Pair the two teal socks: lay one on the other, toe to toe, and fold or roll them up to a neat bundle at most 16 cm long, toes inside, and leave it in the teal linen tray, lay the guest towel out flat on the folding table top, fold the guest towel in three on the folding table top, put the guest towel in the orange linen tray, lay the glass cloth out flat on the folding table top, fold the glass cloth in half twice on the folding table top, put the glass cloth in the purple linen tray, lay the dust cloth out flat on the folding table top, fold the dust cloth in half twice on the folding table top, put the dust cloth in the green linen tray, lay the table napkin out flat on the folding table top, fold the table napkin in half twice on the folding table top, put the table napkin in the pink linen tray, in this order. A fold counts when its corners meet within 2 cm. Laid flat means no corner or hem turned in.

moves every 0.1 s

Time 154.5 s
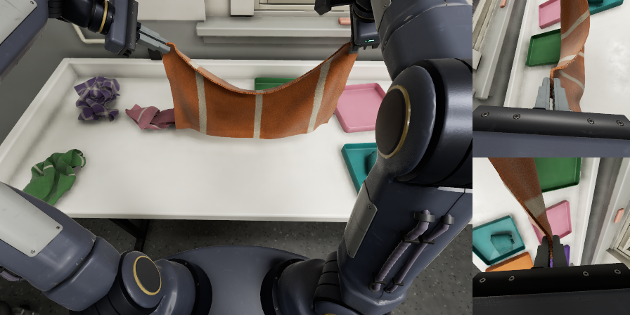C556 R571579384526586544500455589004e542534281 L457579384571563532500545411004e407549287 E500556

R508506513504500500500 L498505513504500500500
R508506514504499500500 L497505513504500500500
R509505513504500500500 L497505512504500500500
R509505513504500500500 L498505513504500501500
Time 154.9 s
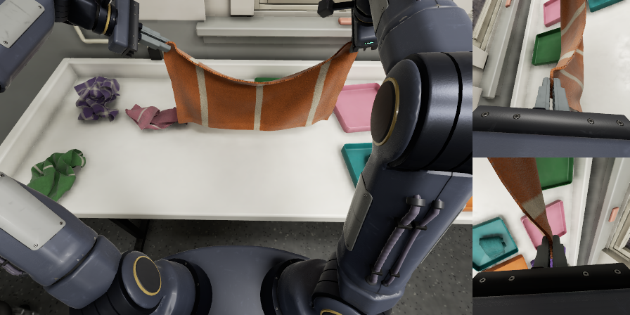C556 R574582390525584548500450587004e543536285 L456581390571561535500549413004e406552291 E500556

R508505513504500500500 L499505512504500501500
R507504510 L499504510
R504502506502500500500 L499503506502500500500
R502501503 L499501503
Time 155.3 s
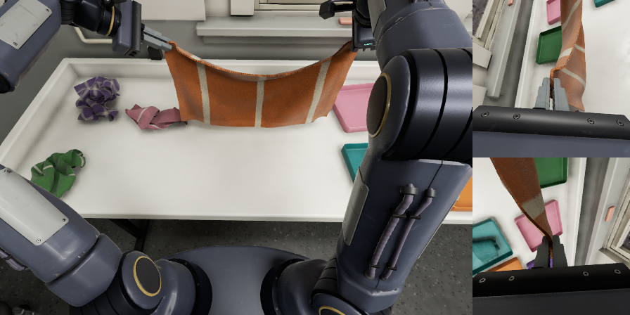C556 R576584394525582551500447585004e543537288 L455583394570561537500552415004e406554294 E500556

hold
R501499498
hold
hold
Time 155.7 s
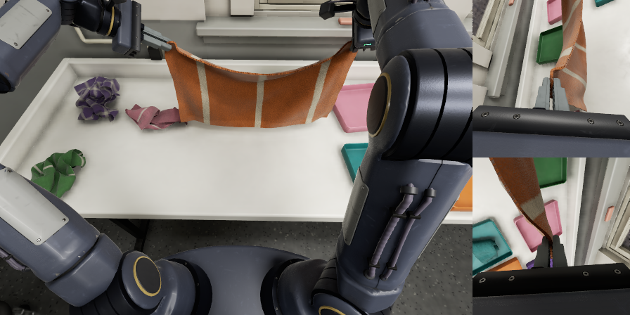C556 R576584394525582551500447585004e543537288 L455583395570561537500553415004e405554295 E500556

hold
hold
hold
hold
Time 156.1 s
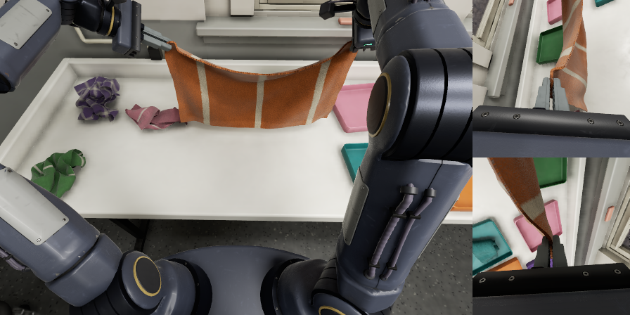C556 R576584394525582551500447585004e543537288 L455583395570561537500552415004e405554295 E500556

hold
hold
hold
hold
hold
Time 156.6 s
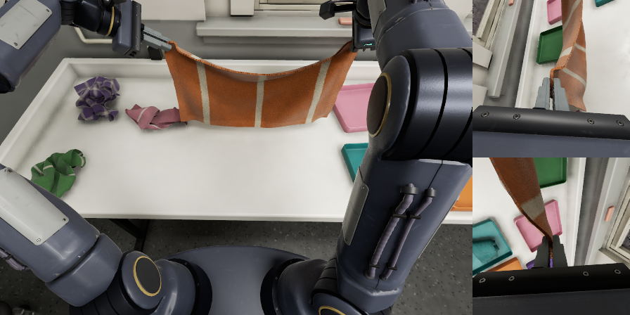C556 R576584394525582551500447585004e543537288 L455583395570561537500552415004e405554295 E500556

R505504502 L501504501
R509510504 L501510504501501501500
R512516505 L501516506
R511519504501500501500 L500519506502501502500
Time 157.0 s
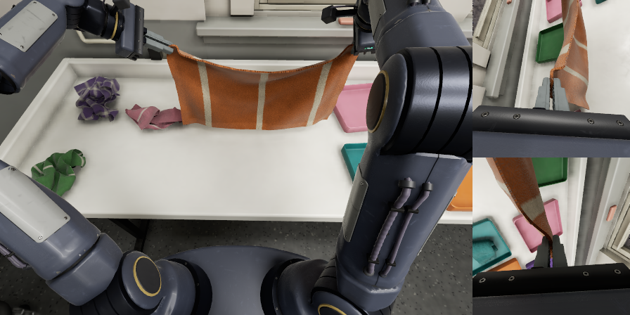C556 R579588396525582551500447585004e544538290 L455587396570561537498553415004e405555296 E500556

R509520501e501503506 L500521502502501502500
R506520497501500502500e500502503 L500521498502501502500
R502521491e501499498 L500521492502501503500
R501520486501500502500e503496493 L500520486503502503500
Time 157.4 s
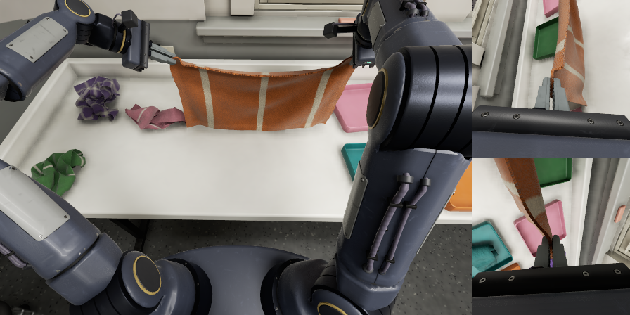C556 R582596395524582552502446584004e545538290 L455596396569562537496555417004e403557296 E500556

R500519483 L501519482503502503500
R500519481500500502500 L500519481503502503500
R500520481500500503500 L500519481503502504500
R501519482 L500519482503503505500
